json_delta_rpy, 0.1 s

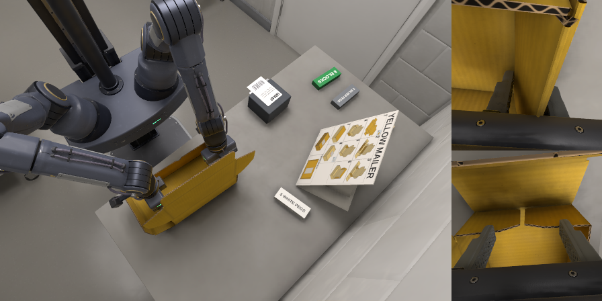R 433 -84 86, -1 1 -100, -100 1 1, 77. L 467 158 25, 37 -4 -93, 2 100 -3, 30. Base. Camera 730 -33 964, -31 23 -92, 59 80 0

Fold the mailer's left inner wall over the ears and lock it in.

{"left": {"position": {"x": -0.2, "y": 0.9, "z": -0.7}, "rotation": {"roll": 0.3, "pitch": 0.0, "yaw": 0.5}, "grip": 0.25}}
